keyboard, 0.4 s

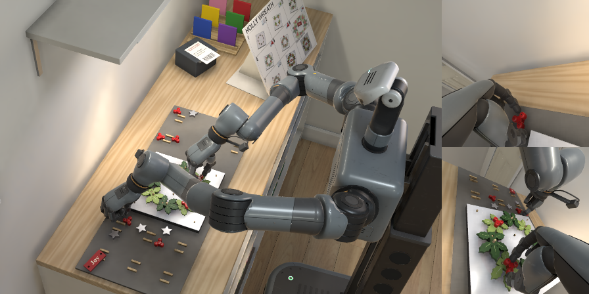R 40 1430 1202, 0 100 -1, -89 0 -45, 6, tips 17 31 123, 25 63 124, 6 45 63, -13 42 57. L -200 1461 1059, 1 100 0, 90 -1 43, 15, tips 17 -25 123, 26 -69 124, 6 -44 74, -13 -40 66. Base. Camera 1486, 5 73 68, 100 -7 0

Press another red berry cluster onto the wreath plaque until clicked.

R> a1 f7 x6 L> x15 thumb 0 -7 -2 index -1 8 -2 middle 0 0 -4 ring 0 0 -3
